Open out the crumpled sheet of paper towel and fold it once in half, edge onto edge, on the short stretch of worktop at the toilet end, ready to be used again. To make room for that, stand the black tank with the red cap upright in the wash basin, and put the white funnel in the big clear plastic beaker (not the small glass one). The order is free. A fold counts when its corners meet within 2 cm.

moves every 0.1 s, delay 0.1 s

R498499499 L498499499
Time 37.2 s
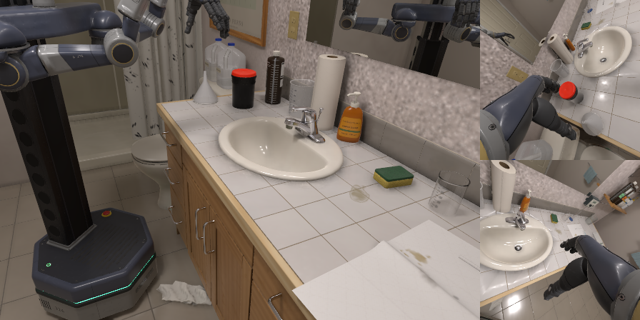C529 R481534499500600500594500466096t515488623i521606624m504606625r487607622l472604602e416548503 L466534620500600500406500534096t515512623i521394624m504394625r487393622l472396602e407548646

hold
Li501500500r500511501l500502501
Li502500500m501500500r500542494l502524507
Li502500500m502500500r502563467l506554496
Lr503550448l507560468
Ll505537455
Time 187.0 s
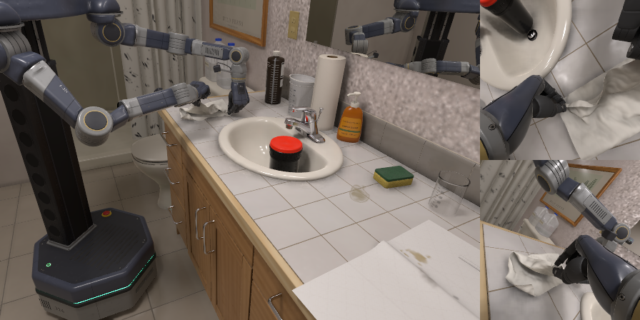C529 R466611570515579559520439577000t515536624i517551625m506543574r490540566l478539560e403595464 L498626586468585542460447575000t514459626i518447626m507455563r490457556l478458551e439564622

Rt500506500
Rt500507499
Ri500499500
Rt501508497i501494498m500500499r500500499l500500499
Rt502513495i502489496m500500497r500500497l501500497
Rt502515495i503486495
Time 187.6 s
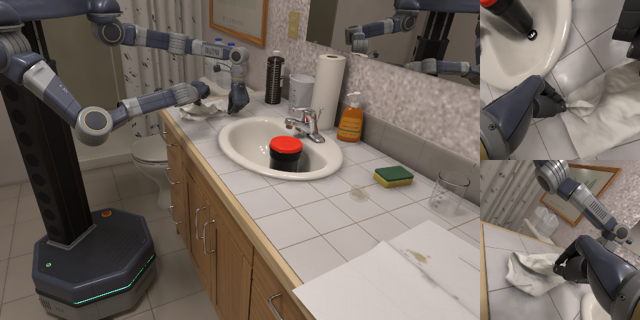C529 R466611570515579559520439577000t514539625i516553626m506543574r490540566l478539560e403595464 L498626586468585542460447575000t514459626i518447626m507455563r490457556l478458551e439564622

Ri502487495m500500497r500500497l501501497
Rm500500497r500500497l501500497
Rm500500497l500500498
Rm500500497r500500497l500500498
Rm500500497r500500497l500500498
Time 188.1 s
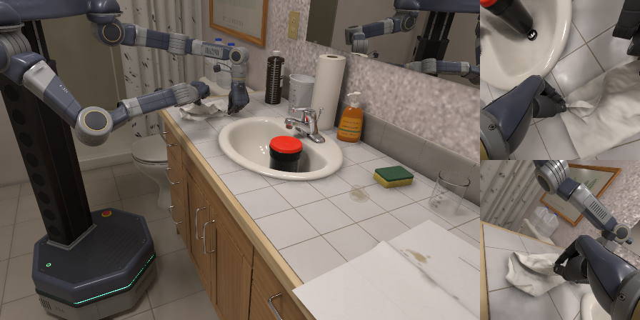C529 R466611570515579559520439577000t514540625i516552626m506544568r491540561l479539555e403595464 L498626586468585542460447575000t514459626i518447626m507455563r490457556l478458551e439564622

R499500500500501500500m500500497l500501498
R497502499498503501500m500500497r500501497l500501498
R495504498495504502500l500501498
R494505497494505502500m500501498r499501498
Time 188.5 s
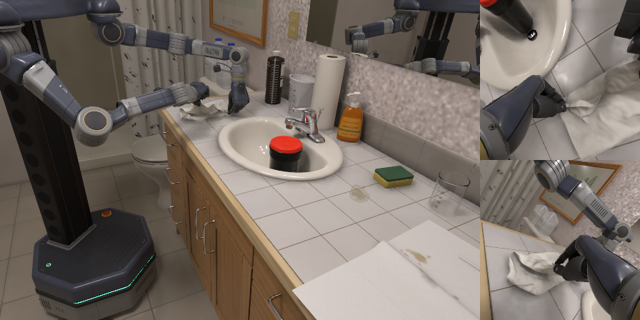C529 R466612570516581557522441578000t514540625i516552626m506544565r491541558l479540552e403595463 L498626586468585542460447575000t514459626i518447626m507455563r490457556l478458551e439564622

R493506497493506502500r499501499l500501499e506488488
R493506497493507502500
R494506497493506502500r500502499
R494506498493505503500
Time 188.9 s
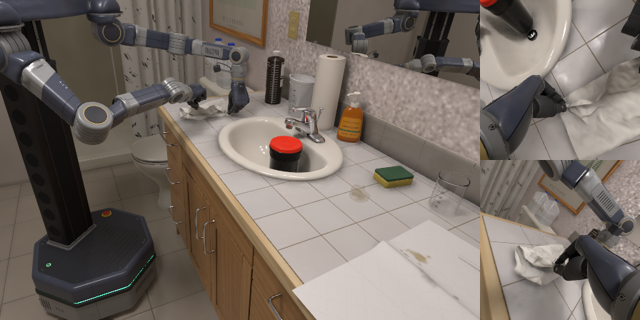C529 R463615568518587547531450581000t514540625i516553626m506545563r490542556l478541551e405590459 L498626586468585542460447575000t514459626i518447626m507455563r490457556l478458551e439564622

R495506498494505503500
R495506499494505503500
R496507499494505503500e506492502
R496506499494504503500
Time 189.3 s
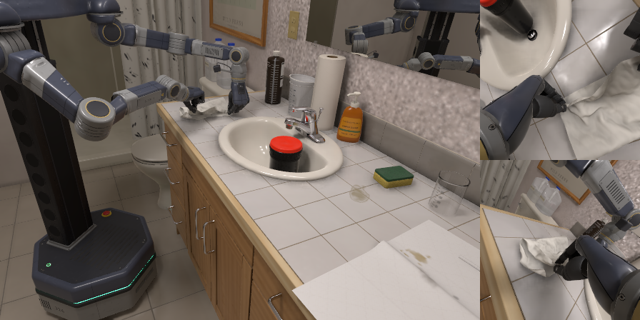C529 R462618567518591536539460583000t514540625i516553626m506545563r490543556l478542551e407586458 L498626586468585542460447575000t514459626i518447626m507455563r490457556l478458551e439564622

R496506499495504503500
R496505500495504503500
R497504500496503502500
R499502499498502501500
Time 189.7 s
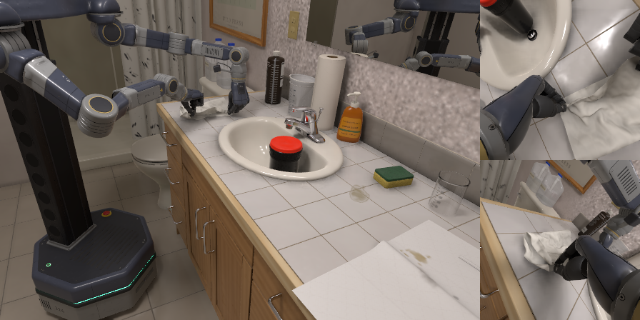C529 R460621567515595528546468583000t514541625i516553626m506545563r490543556l478542551e409585459 L498626586468585542460447575000t514459626i518447626m507455563r490457556l478458551e439564622

R499500499
hold
hold
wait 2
R499501503499502500500
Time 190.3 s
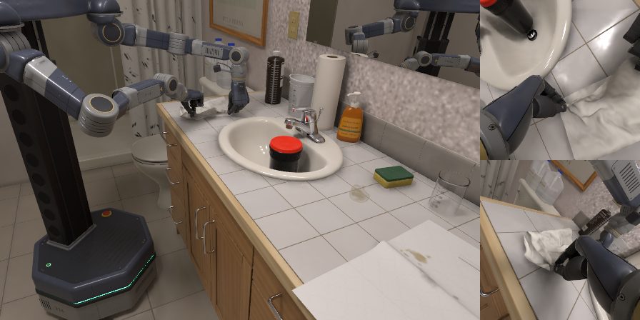C529 R460621567515595527547469583000t514541625i516553626m506545563r490543556l478542551e409584460 L498626586468585542460447575000t514459626i518447626m507455563r490457556l478458551e439564622

R500502507499505500500
R500503508499506500500
R499503508499506501500
R498503507499506501500
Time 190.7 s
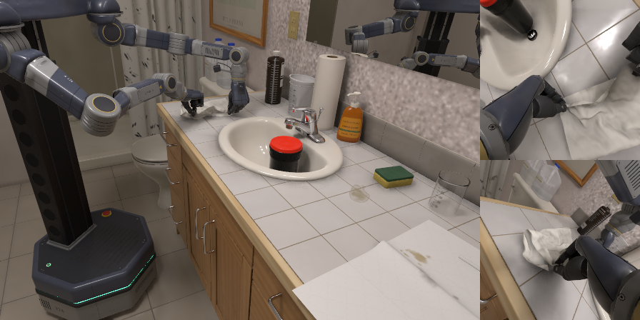C529 R461623570516596524553471580000t514541625i516553626m506545563r490543556l478542551e409585463 L498626586468585542460447575000t514459626i518447626m507455563r490457556l478458551e439564622

R497502505499505500500
R495503504499505500500
R494503503500505500500
R492503499500503500500
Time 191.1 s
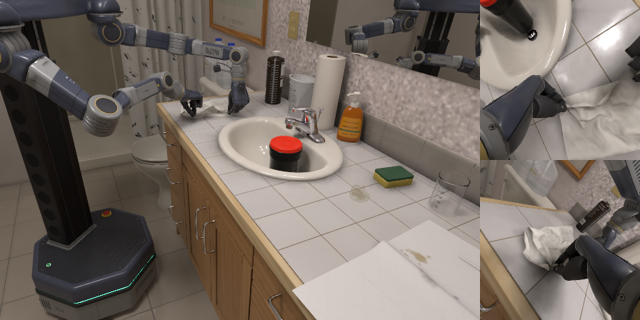C529 R460624572517596522560472575000t515541625i516553626m506545563r490543556l478542551e409587467 L498626586468585542460447575000t514459626i518447626m507455563r490457556l478458551e439564622

R491502495e497502495
R491502494500501500500
R491503494
R493505494
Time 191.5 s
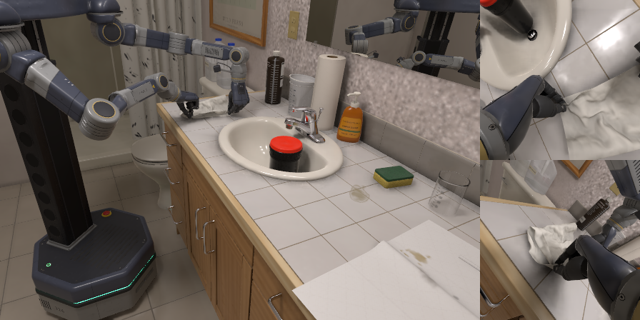C529 R456626570518596521561472574000t515541625i516553626m506545563r490543556l478542551e407590466 L498626586468585542460447575000t514459626i518447626m507455563r490457556l478458551e439564622

R495505495
R496503497
hold
hold
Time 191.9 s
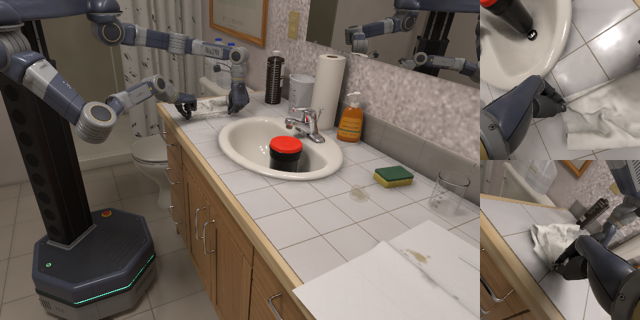C529 R455627569518596522561472574000t514542624i516554626m506545563r490543556l478542551e405592464 L498626586468585542460447575000t514459626i518447626m507455563r490457556l478458551e439564622

hold
hold
hold
hold
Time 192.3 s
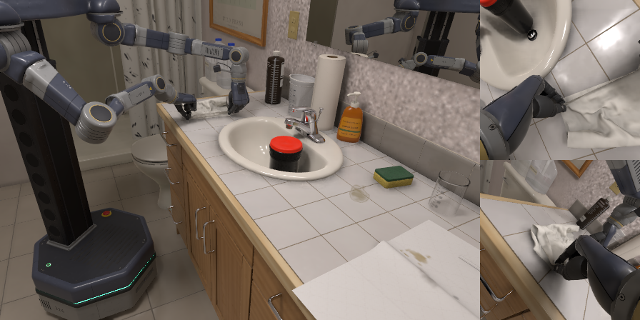C529 R455627569518596522561472574000t514543624i516554626m506545563r490543556l478542551e405592464 L498626586468585542460447575000t514459626i518447626m507455563r490457556l478458551e439564622

hold
hold
hold
hold
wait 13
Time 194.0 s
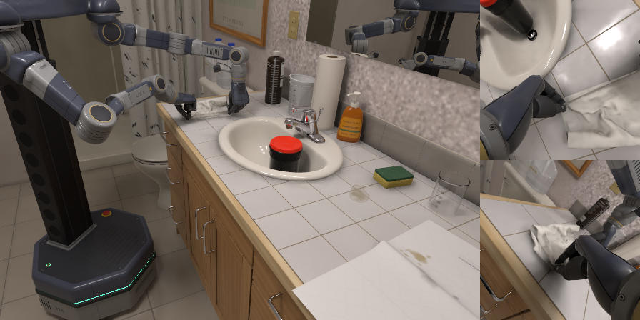C529 R455627569518596522561472574000t513543624i516554626m506545563r490543556l478542551e405592464 L498626586468585542460447575000t514459626i518447626m507455563r490457556l478458551e439564622

hold
hold
hold
hold
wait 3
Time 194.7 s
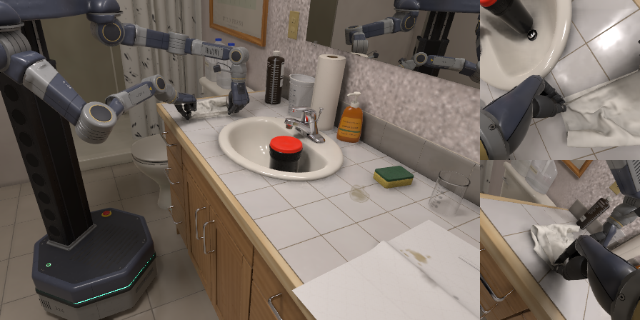C529 R455627569518596522561472574000t513543624i516554626m506545563r490543556l478542551e405592464 L498626586468585542460447575000t514459626i518447626m507455563r490457556l478458551e439564622

hold
hold
hold
hold
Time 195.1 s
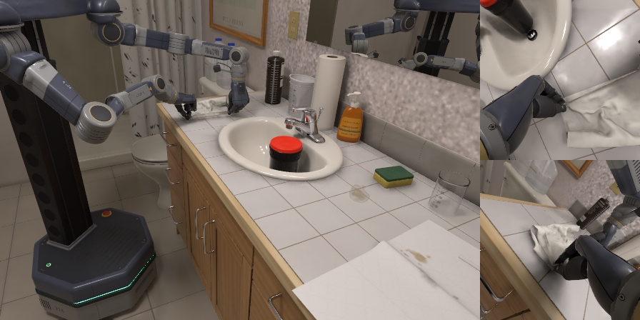C529 R455627569518596522561472574000t513543624i516554626m506545563r490543556l478542551e405592464 L498626586468585542460447575000t514459626i518447626m507455563r490457556l478458551e439564622

hold
hold
hold
hold
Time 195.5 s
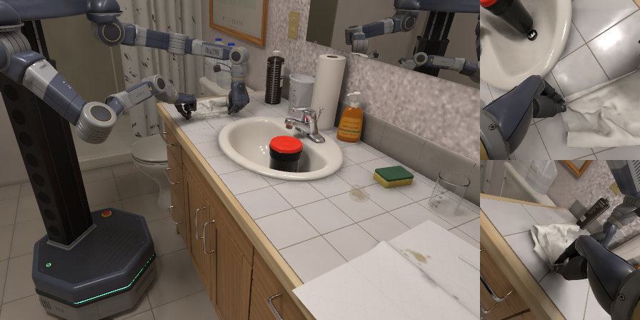C529 R455627569518596522561472574000t513543624i516554626m506545563r490543556l478542551e405592464 L498626586468585542460447575000t514459626i518447626m507455563r490457556l478458551e439564622

hold
hold
hold
hold
hold
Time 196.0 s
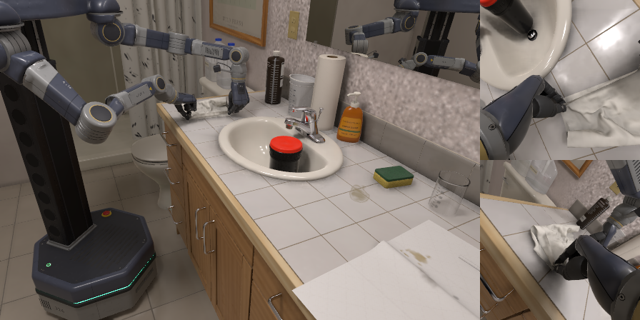C529 R455627569518596522561472574000t513543624i516554626m506545563r490543556l478542551e405592464 L498626586468585542460447575000t514459626i518447626m507455563r490457556l478458551e439564622

hold
hold
hold
hold
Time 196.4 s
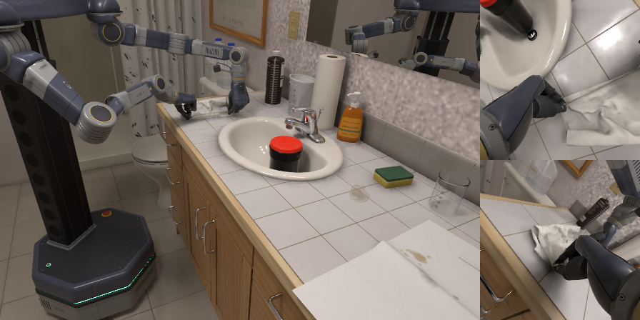C529 R455627569518596521561472574000t513543624i516554626m506545563r490543556l478542551e405592464 L498626586468585542460447575000t514459626i518447626m507455563r490457556l478458551e439564622

hold
hold
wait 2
Rt504511496
hold
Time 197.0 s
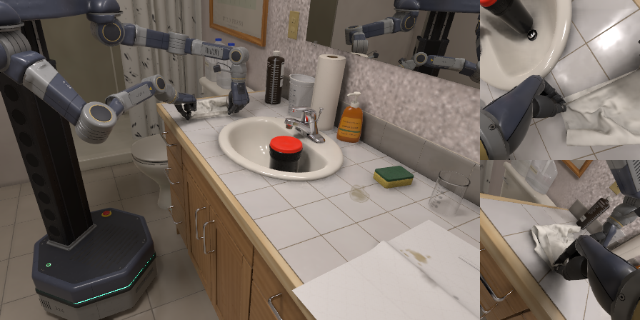C529 R455627569518596521561472574000t512543624i516554626m506545563r490543556l478542551e405592464 L498626586468585542460447575000t514459626i518447626m507455563r490457556l478458551e439564622

hold
hold
hold
hold
hold
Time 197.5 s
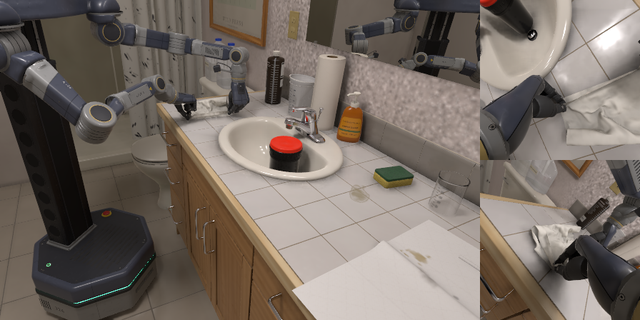C529 R455627569518596521561472574000t512542624i516554626m506545563r490543556l478542551e405592464 L498626586468585542460447575000t514459626i518447626m507455563r490457556l478458551e439564622

hold
hold
hold
hold
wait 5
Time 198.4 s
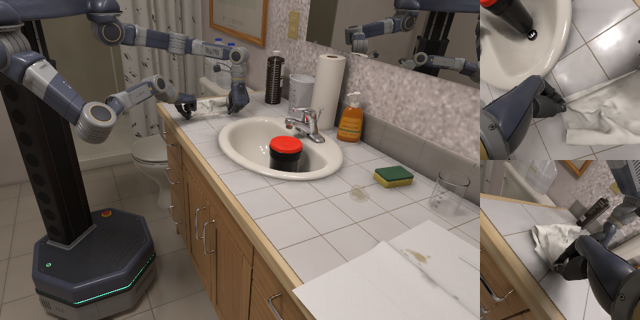C529 R455627569518596521561472574000t512543624i516554626m506545563r490543556l478542551e405592464 L498626586468585542460447575000t514459626i518447626m507455563r490457556l478458551e439564622

hold
hold
hold
hold
hold
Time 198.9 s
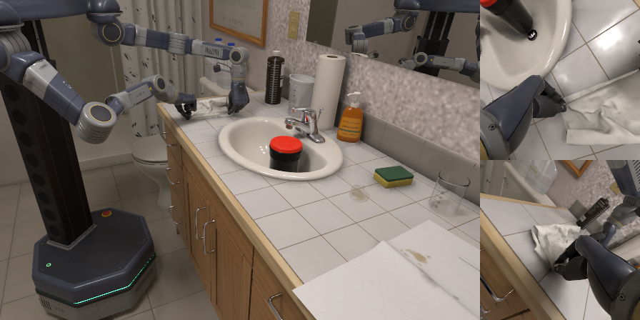C529 R455627569518596521561472574000t512543624i516554626m506545563r490543556l478542551e405592464 L498626586468585542460447575000t514459626i518447626m507455563r490457556l478458551e439564622

hold
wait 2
L499498499
L498496499
L497495498
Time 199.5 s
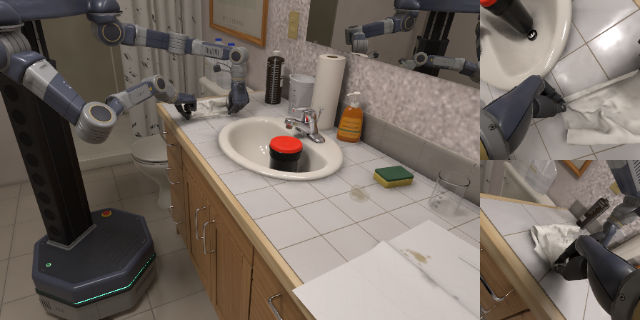C529 R455627569518596521561472574000t513543624i516554626m506545563r490543556l478542551e405592464 L498626586468585542460447575000t514458626i518447626m507455563r490457556l478458551e439564622

L497494498
hold
hold
hold
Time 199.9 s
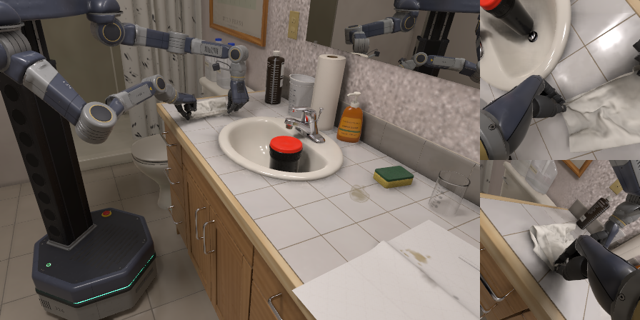C529 R455627569518596521561472574000t513543624i516554626m506545563r490543556l478542551e405592464 L497625586468585542460447575000t514458626i518447626m507455563r490457556l478458551e439564622

hold
hold
L499499500
hold
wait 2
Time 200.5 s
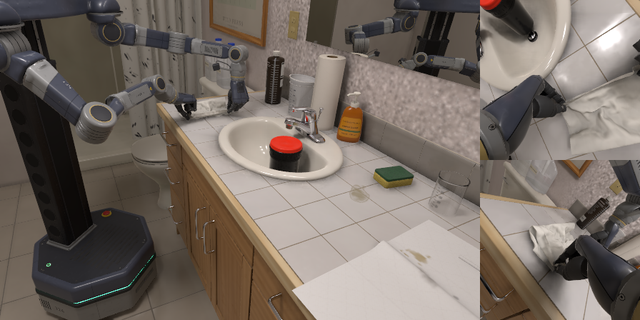C529 R455627569518596521561472574000t513543624i516554626m506545563r490543556l478542551e405592464 L497625586468585542460447575000t514458626i518447626m507455563r490457556l478458551e439564622

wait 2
Lt502483494i501516494m500500501r500500501
Lt502496498i500504498m500501505r500500503l501502502
Lt502510499i499490499m500502508r500502508l500501504
Lt503514499i499485500m500500506r500501506l500502505
Lt502516499i498484500m500500503r500501503
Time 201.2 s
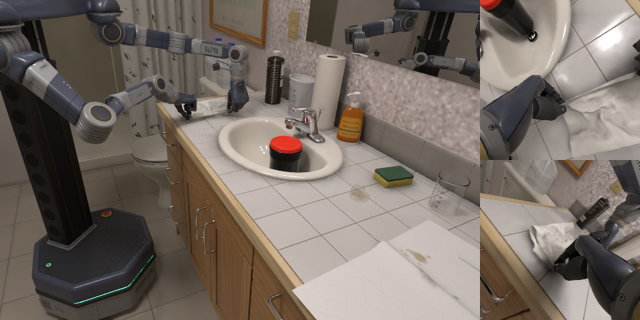C529 R455627569518596521561472574000t513543624i516554626m506545563r490543556l478542551e405592464 L497625586468585542460447575000t514463625i516444625m507457569r490459561l478460554e439564622

Lt500509499i499492500m500500502r500500502l500500502
Lt500503500m500500502r500500502l501500502
Li500501500m500500502r500500502
L500494497t500499500m500500502r500500502l500500502
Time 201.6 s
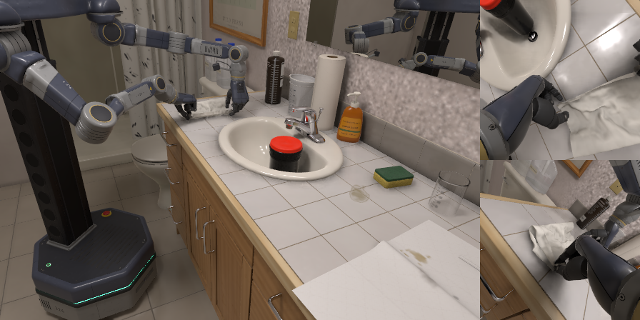C529 R455627569518596521561472574000t513543624i516554626m506545563r490543556l478542551e405592464 L497625586468585542460447575015t515475624i515432625m507457572r490459564l479461557e439564622

L503486494m500500502r500501501l500500502
L504478494499500499500e506488497
L501473496497501498500e500486504
L495471504493501495500
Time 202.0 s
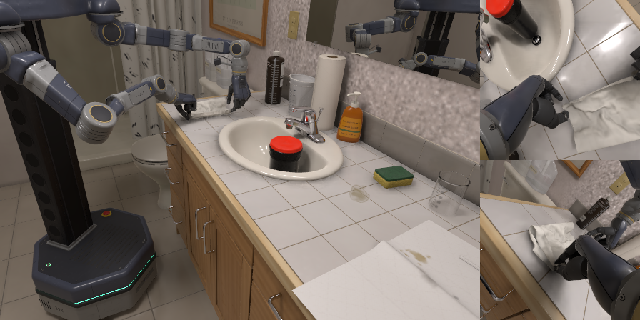C529 R455627569518596521561472574000t513543624i516554626m506545563r490543556l478542551e405592464 L499618584469585542459448575014t515474624i515433625m507457574r490460566l478461560e440561622

L488473515489501492500
L481478527486501490500
L477482536485501490500
L476484542485500490500
